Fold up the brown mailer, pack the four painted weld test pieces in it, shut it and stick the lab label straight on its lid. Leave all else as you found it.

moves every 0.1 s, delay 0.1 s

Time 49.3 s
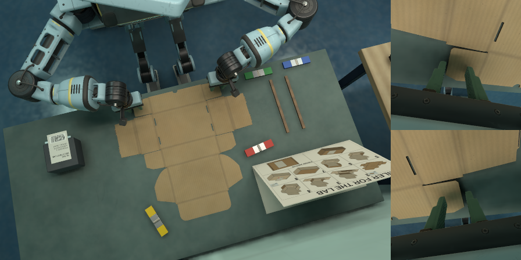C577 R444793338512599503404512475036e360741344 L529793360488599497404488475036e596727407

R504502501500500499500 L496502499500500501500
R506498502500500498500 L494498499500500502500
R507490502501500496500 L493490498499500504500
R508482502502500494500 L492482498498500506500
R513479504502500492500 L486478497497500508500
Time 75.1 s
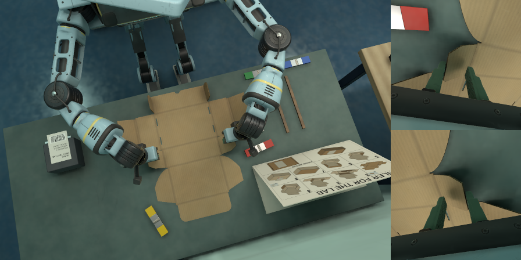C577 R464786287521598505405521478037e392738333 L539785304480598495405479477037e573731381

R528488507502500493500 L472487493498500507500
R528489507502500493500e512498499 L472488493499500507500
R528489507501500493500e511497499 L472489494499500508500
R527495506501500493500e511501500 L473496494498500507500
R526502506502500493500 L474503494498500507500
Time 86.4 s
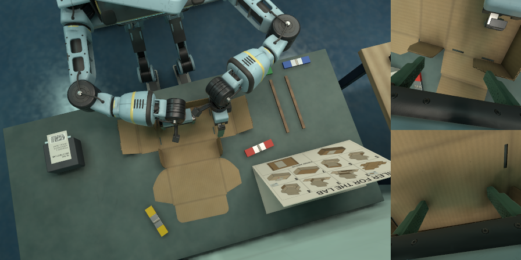C577 R488795322500600500403500478110e411738333 L527773319504598478481522596110e579725385

hold
L501499494502500500500
L502495488505500501500
L504496475508500502500
L507501464509500502500
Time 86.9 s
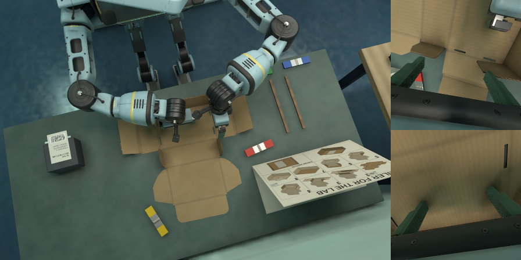C577 R488795322500600500403500478110e411738333 L527771316503599483481517597110e574724382

L507506462509500502500
L506511467509500502500
L505513476508500501500
L503509487505500500500
hold
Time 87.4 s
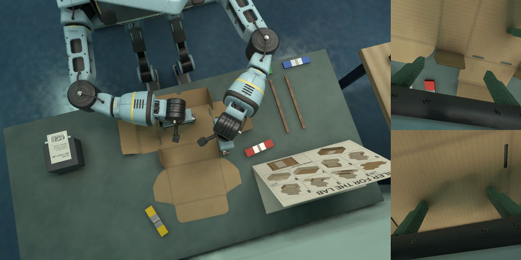C577 R488795322500600500403500478110e411738333 L530775300500600500481500598110e558726372

hold
hold
L500518500
L500535501
L500540503e506517504
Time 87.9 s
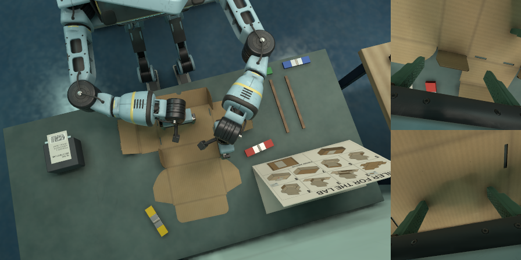C577 R488795322500600500403500478110e411738333 L530777300500600500481500598110e558727372

L499532503
L499512504
L499493504
L499483505
L499483507
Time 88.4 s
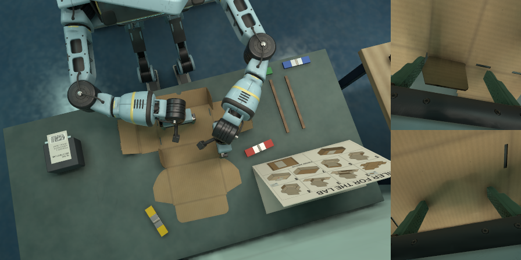C577 R488795322500600500403500478110e411738333 L530788303501600500481500598110e560732373

L499483510
L497484514
L496485518
L496486522
L495488525503500501500e514492509
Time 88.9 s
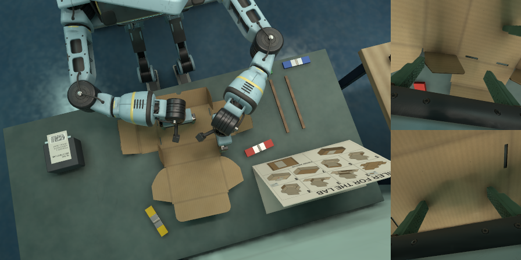C577 R488795322500600500403500477110e411738333 L529777309501600498481502598110e568727377

L494491528505500501500e512493508
L494493531510500502500e509496507
L494495532513500503500e504499502
L494499529514501503500e501502500
L495503525514501502500e500505500
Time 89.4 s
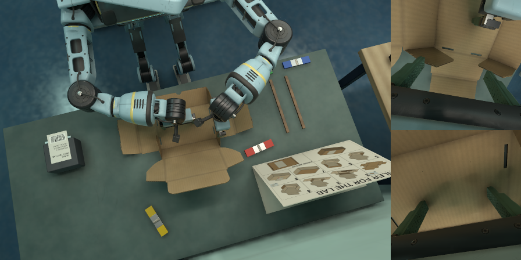C577 R488795322500600500403500477110e411738333 L526771324498599510480490598110e572724380

L496506521511500502500e502505502
L497509517
L498510515
L498511514501500500500
L499509508498500500500
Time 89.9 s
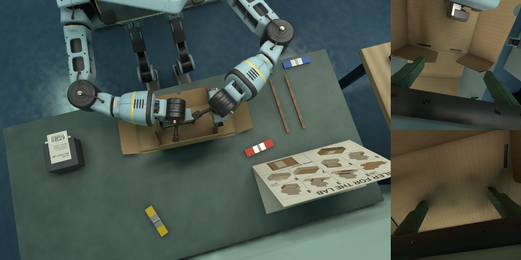C577 R488795322500600500403500477110e411738333 L524773334496598519481480596110e575726382

L500507502496500499497
L501505496499500500500
L502504492503500501483
L503504489505500501500
L502505488503500500481
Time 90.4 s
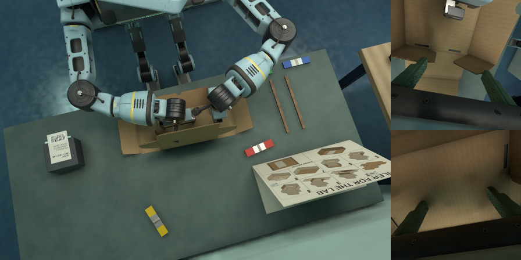C577 R488795322500600499403500477110e411738333 L524774333496599517481483597089e575727382

L502507487
L503508488499500499482
L503510489496500499500
L502510491493500499482
L502511491492500499500
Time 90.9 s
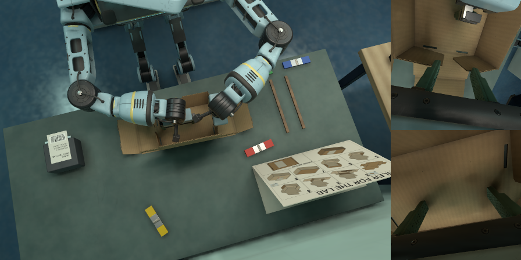C577 R488795322500600499403500477110e411738333 L525775329497599514481486597050e574727381

L501511494493500498485
L501512495493500498500e506501505
R498509500501500500483 L501510496493500499491e507500505
R499491499 L502510497496500499500
R499470499500500500462e500481498
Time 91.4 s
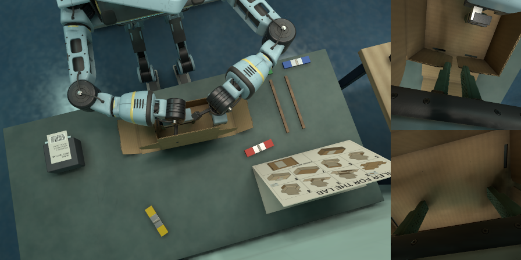C577 R488795323500600500403500477099e411738333 L525778326500600500481500598017e577727383

R501451497
R498449497499500499472
R489456494496500498500 L501507499
R477464489493501497472
R464480485492501497500
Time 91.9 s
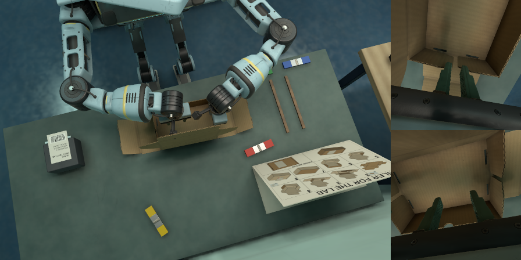C577 R486773321502600497403501478051e408727333 L525778326500600500481500598017e577727383

R456494482492501497472e451497501
R453501482492501497500e446498505
R452501482492501497484
R452501482492501497500
R452503482493501497500
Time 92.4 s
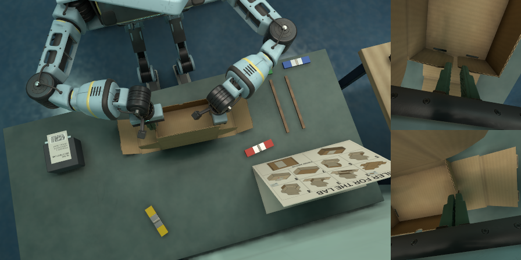C577 R463768313508598481402504479000e383724335 L525778326500600500481500598017e577727383

R452502481493501497500
R452501482492501497500
R452504483492501497500e454505525
R455511484492501497500e457506527
R462523487492502497500e462510527
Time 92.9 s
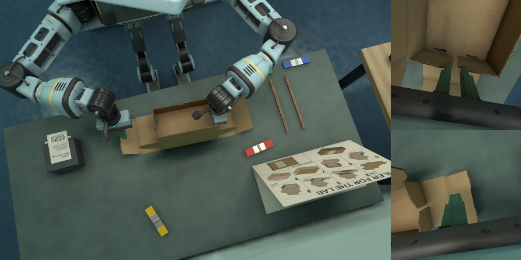C577 R437769304513593467402507480000e356727346 L525778326500600500481500598017e577727383

R471532492492502497500e471513524
R484524496495501498500
R495510499
hold
hold
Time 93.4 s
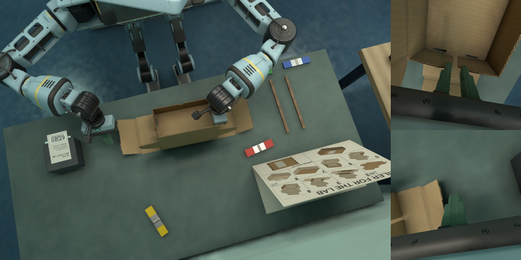C577 R424779301516589457402509481000e344732355 L525778326500600500481500598017e577727383

hold
hold
R501500498
R501501497
hold
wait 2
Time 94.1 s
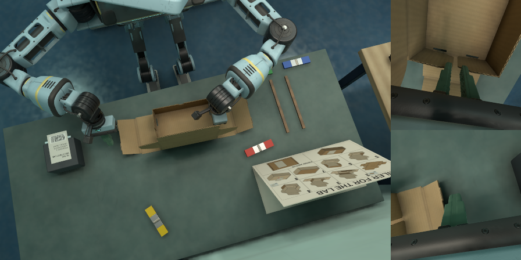C577 R424779300516589457402509481000e344732355 L525778326500600500481500598017e577727383

R502514500 L500506500500500500505
R504527500500499500500 L500505500
R505529500
R506522500 L500506500501499500500
R509511501
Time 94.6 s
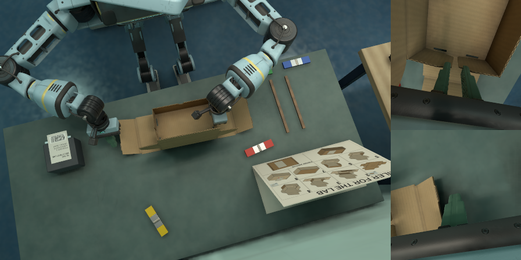C577 R426789300517589457402509480000e346736354 L525777326500600500480500598021e577726383

R511502502500500500522
R510492502 L501507500
R507487501500500500539
R507486501
R509487501500500500532
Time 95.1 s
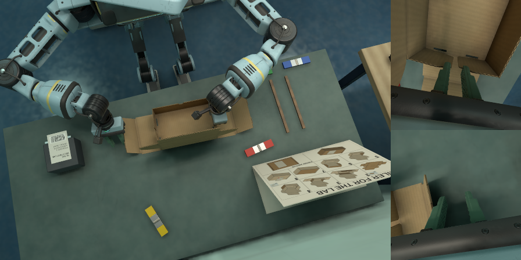C577 R430786301517589457402509480044e349736352 L525777326500600500480500598021e577726383

R512488502501500499500e506493494
R514488502501500498512
R516488503501500496500
R519487503501500494500
R521486503502500492500
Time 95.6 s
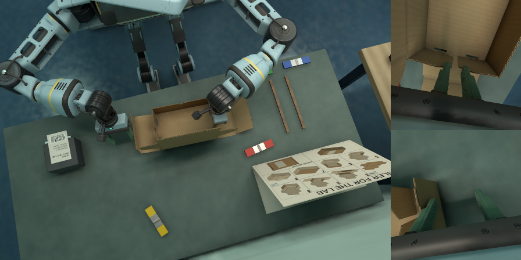C577 R438779303522588458403515480069e352733349 L525777326500600500480500598021e577727383

R523486504502500491500
R526489504502500489500
R529492505502500487500
R529496505503500486500e505504497
R531499506503500486500
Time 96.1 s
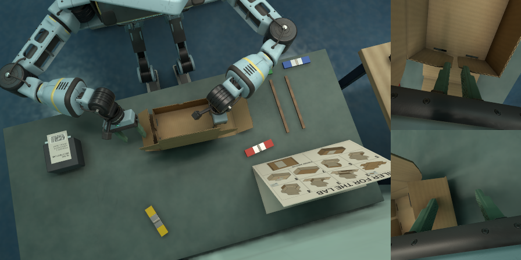C577 R452773305540583462408536481070e355735347 L525777326500600500480500598021e577727383

R531503506503500487500
R530506505502500489500
R528506505502500493500
R527505505501500497492
R524505504499500502500
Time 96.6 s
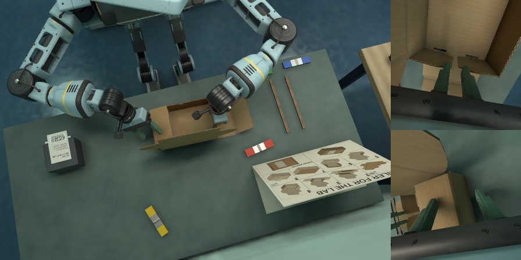C577 R467775309554576464416551483062e362740343 L525777326500600500480500598021e577727383

R519506503498500508493
R513508502498500514500e530490486
R507511501497500518500
R502513500496500519500
R500513500496500520497
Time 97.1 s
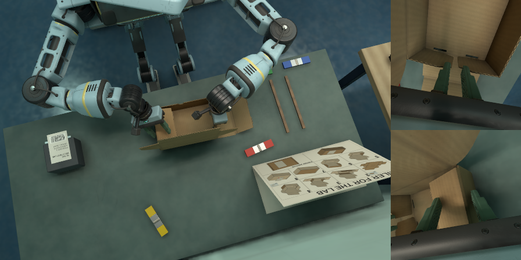C577 R473779310534585460406529481055e377736336 L525777326500600500480500598021e577727383

R497511499496500519500
R495511498497500517491
R495512498498500513500
R496515498499500509491e512498498
R497517498499500505492
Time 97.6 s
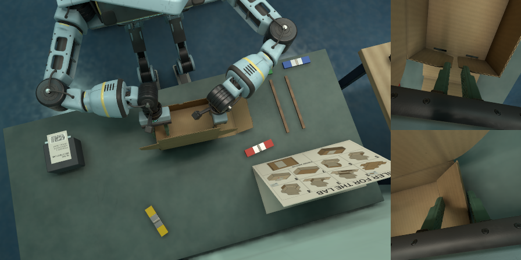C577 R471785309510589456402501480034e388734334 L525777326500600500480500598021e577727383

R498517499500500502497
R498513499500500500500
R497508499500500500495
R495504498
R493502498500500501484
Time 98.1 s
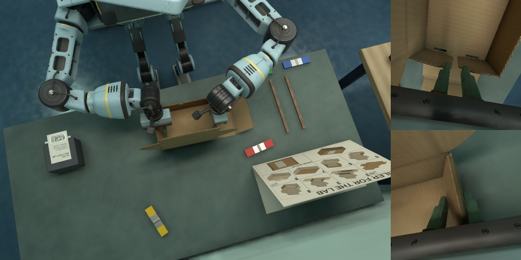C577 R470790309510589455402501480030e388736334 L525777326500600500480500598021e577726384

R494501498
R497500498
R498500498500501500500
R499500498500501500491
R499500499500501500491
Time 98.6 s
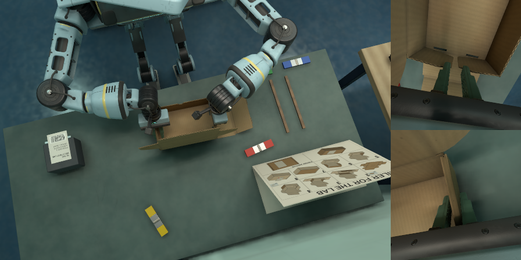C577 R469790309510589456402501480014e386736334 L525777326500600500480500598021e577726383

R500499499500500501493
R500499499500500501494
R501500499500501500494
R501500499500501500495
R501500499500501500495
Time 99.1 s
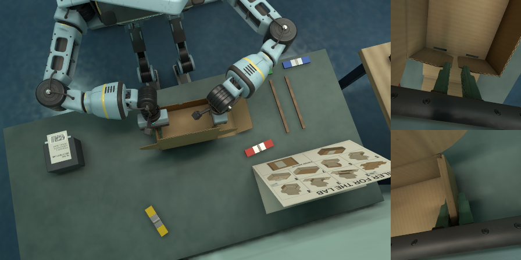C577 R468790309510589456402500480010e386736334 L525777326500600500480500598021e577726383

R502500499
hold
hold
hold
hold
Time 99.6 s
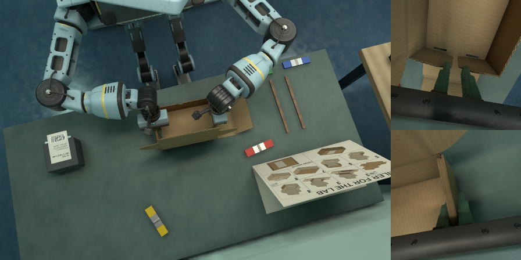C577 R468790309509589456402500480009e386736334 L525777326500600500480500598021e577727384

hold
hold
hold
R501502499500501500507
R501504499
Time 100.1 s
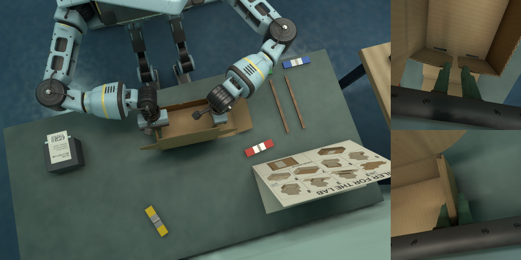C577 R468790309509589456402500480009e386736334 L525777326500600500480500598021e577727383

R500508499
R500512499499501500507
R500516499
R500518500
R500518500500500501507
